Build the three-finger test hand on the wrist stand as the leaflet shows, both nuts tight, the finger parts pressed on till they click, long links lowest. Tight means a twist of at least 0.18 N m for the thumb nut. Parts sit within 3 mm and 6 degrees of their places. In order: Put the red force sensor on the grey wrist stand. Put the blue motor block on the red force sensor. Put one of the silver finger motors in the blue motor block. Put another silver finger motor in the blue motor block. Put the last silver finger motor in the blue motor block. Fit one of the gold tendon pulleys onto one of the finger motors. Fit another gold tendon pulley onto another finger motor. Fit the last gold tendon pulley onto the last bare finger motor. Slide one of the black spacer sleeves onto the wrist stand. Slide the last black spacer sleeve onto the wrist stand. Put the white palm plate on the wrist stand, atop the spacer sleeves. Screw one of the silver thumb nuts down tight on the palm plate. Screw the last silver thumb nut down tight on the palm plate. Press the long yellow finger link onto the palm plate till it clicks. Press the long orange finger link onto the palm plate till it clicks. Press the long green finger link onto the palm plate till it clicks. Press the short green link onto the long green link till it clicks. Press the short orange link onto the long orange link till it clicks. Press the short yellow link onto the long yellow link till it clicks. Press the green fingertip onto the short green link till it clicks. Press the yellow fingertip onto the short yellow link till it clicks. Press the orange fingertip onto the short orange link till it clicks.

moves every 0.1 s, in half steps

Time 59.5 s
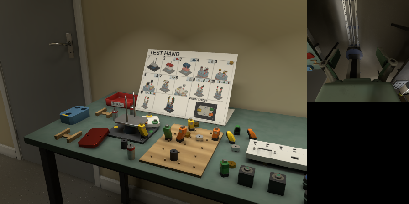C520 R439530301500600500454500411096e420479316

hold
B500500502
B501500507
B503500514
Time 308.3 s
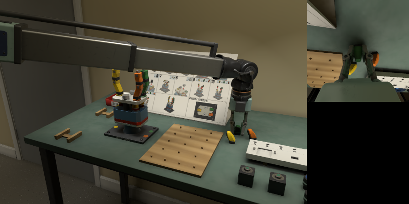C520 R574609467500600500595500470021e550548461

R475440502500514500500
R441414504500534500500
R410408506500550500500
R389408508500562500500
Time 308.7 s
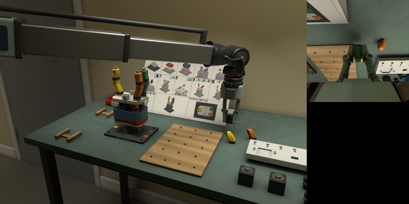C520 R563595468500600500587500451021e542537461

R383408511500568500500
R384408513500568500500
R384410513500570500500
R384408513500568500500
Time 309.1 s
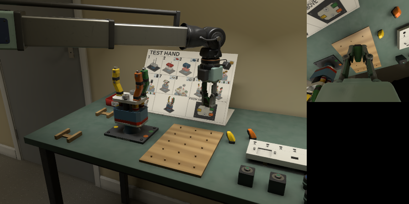C520 R544580470501600500561499420021e522522462

R382406511500568500500
R383406511500568500500
R383410511501570502500
R381412510501570502500
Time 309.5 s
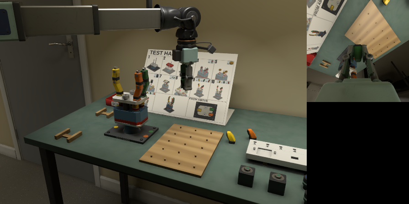C520 R523564472501600500524500403021e502508463

R376412507501570502500
R376408507500568500500
R379406510500568500500
R385408510500568500500
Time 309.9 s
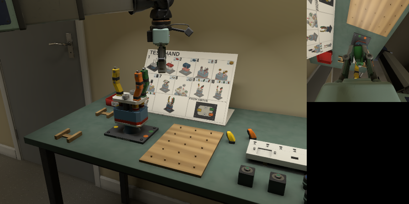C520 R502548474501600500483500401021e481495464

R395416508501564502500
R422450506501550502500
R452488504501534502500
R476516503501518502500
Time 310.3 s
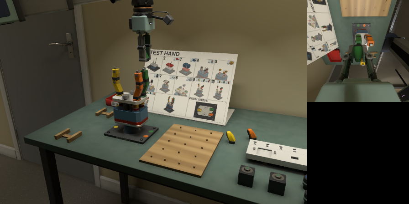C520 R490540475500600500456500410021e467486464

R486522502500510500500
hold
hold
R500502500
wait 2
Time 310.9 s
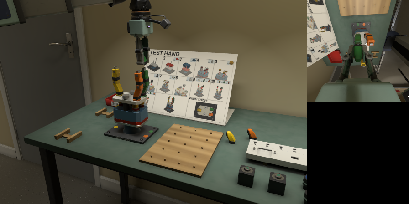C520 R488542475500600500454500411021e465488464

R500508500500498500500
R500516500501498502500
R500524500
R502524499
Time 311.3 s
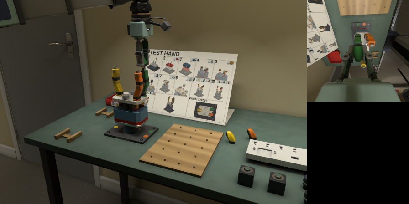C520 R488544475500600500455500411021e466490464

hold
hold
R498506501
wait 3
R501508502
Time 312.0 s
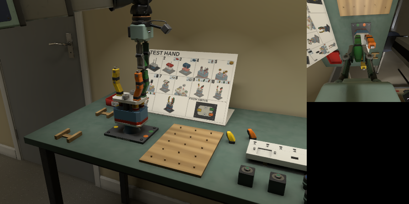C520 R489546474500600500455500411021e466492464

R501512502
R502516499
R500516500
R500516500
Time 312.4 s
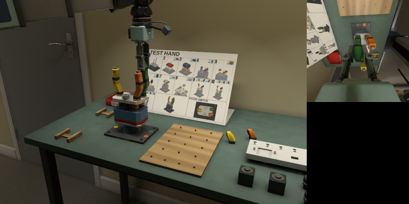C520 R489547474500600500455500411021e466493464

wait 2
R501506502
R502502504500500500514
R502502504500500500508
hold
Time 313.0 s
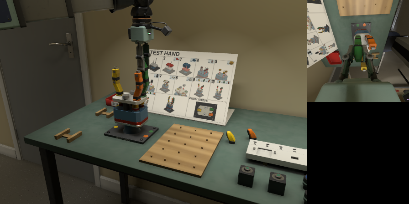C520 R489548475500600500455500411029e466493464

hold
hold
hold
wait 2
R498470501
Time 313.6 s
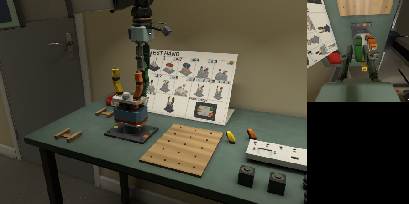C520 R489548475500600500455500411029e466493464

R496440502
R498414501
R503412497500500500507
R521436494498498501500
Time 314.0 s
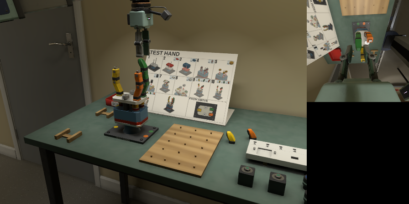C520 R489534475500600500455500411036e466483464

R539470489
R566520482500496500500
R587558475500496500500
R600586470500494500500
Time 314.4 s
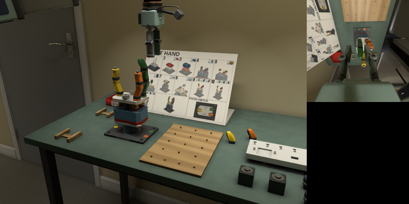C520 R500537471500600500457500410036e475482462

R606596470500494500500
R605598470500494500500
R604598469500494500500
R601598468500494500500
